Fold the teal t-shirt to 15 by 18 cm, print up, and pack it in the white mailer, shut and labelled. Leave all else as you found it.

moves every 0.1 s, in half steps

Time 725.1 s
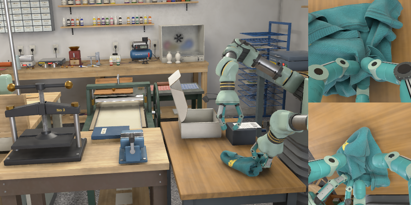C516 R569620575498596471573522565039t500472646i524514646m476513646e598552656 L596645549485584553588486546004t500510645i504494642m488499643e629574456

R504500484510522497500t500499501i501501501m498501501
R503500482511526497500
R502500480511530495500
R504502478513534494500
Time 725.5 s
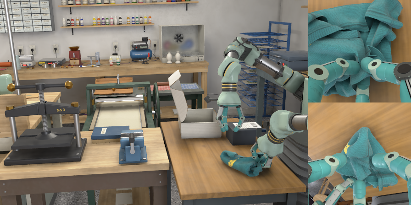C516 R569620572496597478582516555040t500472647i524514646m475514647e598549649 L596645549485584553588486546004t500510645i504494642m488499643e629574456

R503502476515536493500
R503502476515538493500
R503504476517540493500i501500500
R503504476517540493500
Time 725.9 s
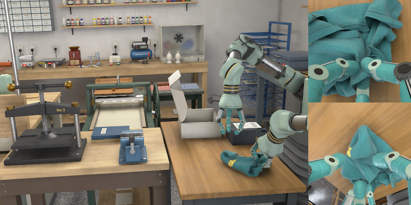C516 R570621568496599487593508536041t500471647i525514647m475514647e598546639 L596645549485584553588486546004t500510645i504494642m488499643e629574456

R503504476517540495500
R503504476515538495500
R504506480515536495500
R505508482513536496500 L503498503
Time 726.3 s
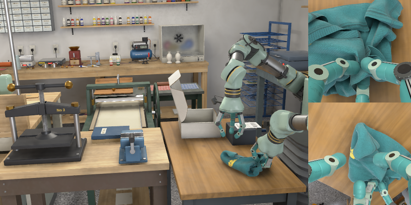C516 R570622563498600498599502514042t500471647i525514647m475514647e599545627 L596645548485584553588486546004t500510645i504494642m488499643e629574456

R504510484514534498500
R504512484515534502500
R506518484518532505500
R508522485519534507500e512506429
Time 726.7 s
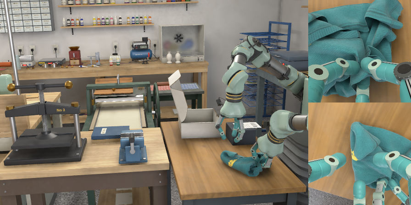C516 R570625561498600508600502494042t500471647i525514647m475514647e600546618 L596645549485584553588486546004t500510645i504494642m488499643e629574456

R508528485519534507500e510512430
R508530485519534507500e502524439
R507532488516532506500e491536448
R505534490514528506500e485544458
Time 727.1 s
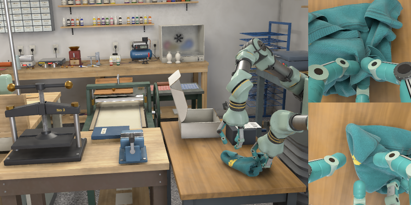C516 R571630558497598519596508475042t500471647i525514647m475514647e602549607 L596645549485584553588486546004t500510645i504494642m488499643e629574456

R504532493512524505500e486542467
R505530496509518503500e486540473
R504526499507514504500e486534481
R503524503507510502500e486532489
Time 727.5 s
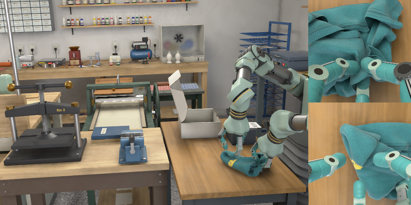C516 R572636557498597526592512463042t500471647i525514647m475514647e600555603 L596646549485584553588486546004t500510645i504494642m488499643e629574456

R502524508505506503500e484530494
R503524511504504501500e485528500
R504524513502504501500
R504520513502504501500
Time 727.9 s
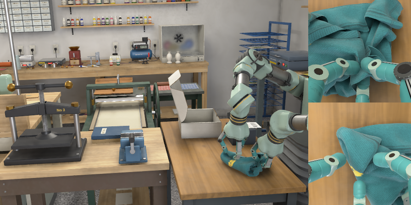C516 R572640558498596529591514460042t500471647i525514647m475514647e597559603 L596646549485584553588486546004t500510645i504494642m488499643e629574456

R502514512
R500510508502502501500
R502506506
hold
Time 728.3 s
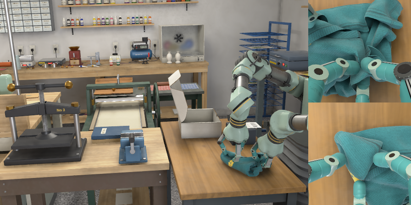C516 R572643559498595530590515459042t500471647i525514647m475514647e597560603 L596645549485584553588486546004t500510645i504494642m488499643e629574456

R503498503
hold
hold
Rt500503500i497499500m503499500
Rt500509497i489494496m511494496
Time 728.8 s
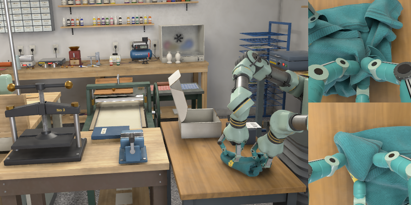C516 R572643560498595530590515459038t500473647i524514646m476514647e597560603 L596645549485584553588486546004t500510645i504494642m488499643e629574456

Rt500518493i479488490m522488490
Rt500519491i477487487m523486487
Rt500512495i486492493m514491493
Rt500503500i495498499m504498499
R501498504t500503500i494498499m504500500
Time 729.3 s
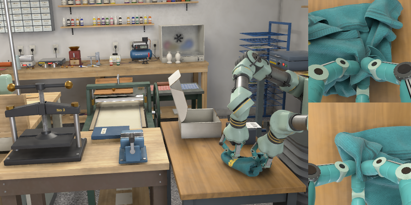C516 R572643560498595530590515459005t500488642i509504641m492503640e597560603 L596645549485584553588486546004t500510645i504494642m488499643e629574456

Rt500504499m505499499
Rt500506498i491496497m508498497
R504498505t500509497i489494495m511496495
Rt500511495i486493492m513495493
Rt500516491i479489486m519491487
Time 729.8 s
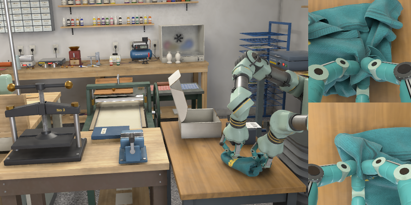C516 R572643560498595530590515459003t500490643i509504642m493502641e597560603 L596645549485584553588486546004t500510645i504494642m488499643e629574456

R501498504t500517490i478488485m520491486
R501498504i478488484m521491485
Rt500518489i477488484m521490485
R501498504
Ri477487483
hold
R503498503
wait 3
R504492505496502501500
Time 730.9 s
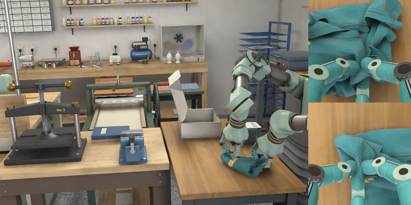C516 R572643560498595530590515459002t500490644i509504642m493501642e596560604 L596645549485584553588486546004t500510645i504494642m488499643e629574456

R507484508494504502500
R512474511489506503500
R515466514486508502500
R518460518480510504500
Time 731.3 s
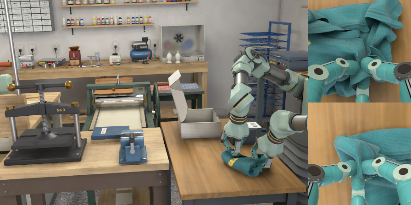C516 R573640562497597525589514456002t500490644i509504642m493501642e596557609 L596646549485584553588486546004t500510645i504494642m488499643e629574456

R521458521478510504500
R523464522476512505500m521490484
R523472522478512503500
R525482522478514503500
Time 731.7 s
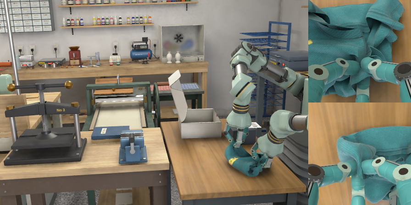C516 R576634565496599513585510448002t500490644i509504642m493501642e596552621 L596645549485584553588486546004t500510645i504494642m488499643e629574456

R527490521480514502500
R529494520480514502500
R532496522478514503500
R534496523477516501500
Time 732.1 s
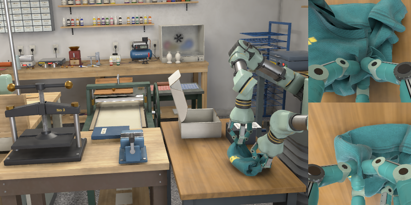C516 R581633567495600500580504441002t500490644i509504642m493501642e595551633 L596646549485584553588486546004t500510645i504494642m488499643e629574456

R537496524477516501500
R536496523477516501500
R535498521478516503500
R535502519477518501500
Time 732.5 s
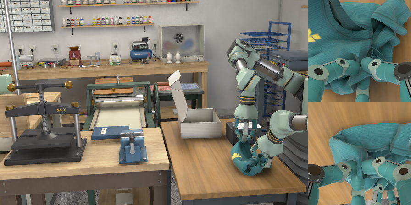C516 R586633571494599487574496433002t500490644i509504642m493501642e596552645 L596645549485584553588486546004t500510645i504494642m488499643e629574456

R537506518477518501500
R537512520479520498500
R539516519478520496500
R537520518478520496500
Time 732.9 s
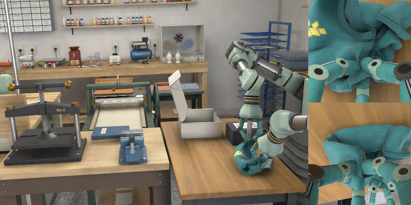C516 R592635574492597475566486426002t500490644i509504642m493502642e596555655 L596645549485584553588486546004t500510645i504494642m488499643e629574456

R534520515479518498500
R527518513483514499500
R521512508489510499500
R512506505
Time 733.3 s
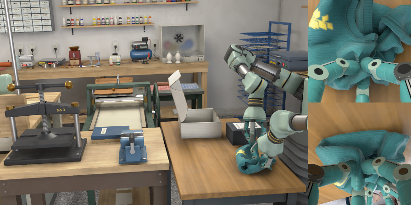C516 R597638575491594466559477422002t500490644i509504642m493502642e596559661 L596645549485584553588486546004t500510645i504494642m488499643e629574456

hold
hold
hold
L502498501500502500500t500482489i482513485m524508484
Lt500492495i493507494m513502493
